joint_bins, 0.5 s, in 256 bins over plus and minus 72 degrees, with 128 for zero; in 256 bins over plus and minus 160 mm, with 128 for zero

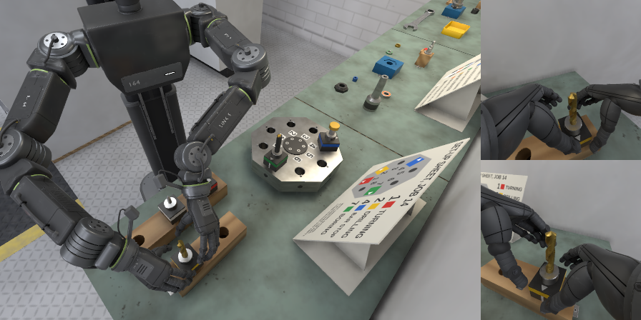R joints 71 37 -74 63 103 -46 8, 666 -146 107, -15 54 -83, 96 27 0, 73, tips 13 -4 104, 18 82 105, 4 82 105, -10 82 102, -24 82 89. L joints 92 5 -106 70 52 -46 115, 657 -110 143, 15 -54 -83, -96 -27 0, 73, tips 12 3 104, 18 -82 105, 3 -82 105, -10 -82 102, -23 -82 89. Torso joints 728. Base. Camera 905 -126 720, -55 32 -77, 49 87 1

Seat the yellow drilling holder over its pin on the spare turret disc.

125 126 129 125 128 130 125 232 128 128 128 128 128 128 128 128 128 128 128 128 128 128 128 120 125 124 121 120 134 132 231 128 128 128 128 128 128 128 128 128 128 128 128 128 128 128 127 128 128 128
